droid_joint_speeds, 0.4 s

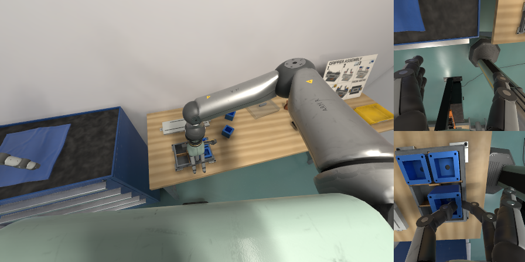R joints 90 12 -112 110 -69 -8 -4, 399 -15 99, 0 0 -100, -98 -18 0, 3, tips 0 -12 144, 23 86 142, 0 9 146, -23 78 145. L joints 34 131 -20 133 -80 38 -153, 266 474 407, 0 0 -100, 0 -100 0, 126, tips 0 76 145, 23 -74 147, 0 -74 147, -23 -74 147. Torso joints 867. Base. Camera 125 -3 722, 56 -4 -83, -7 -100 0

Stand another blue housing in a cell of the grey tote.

[-0.08, -0.02, -0.05, -0.07, 0.05, -0.07, -0.05, 1.00, 0.000, 0.000, 0.000, 0.000, 0.000, 0.000, 0.000, 0.000, 0.000, 0.000, 0.000, 0.000, 0.00, 0.00, 0.00, 0.00, 0.00, 0.00, 0.00, 0.00, 0.000, 0.000, 0.000, 0.000, 0.000, 0.000, 0.000, 0.000, 0.000, 0.000, 0.000, 0.000, 0.000, 0.000, 0.000, 0.000]
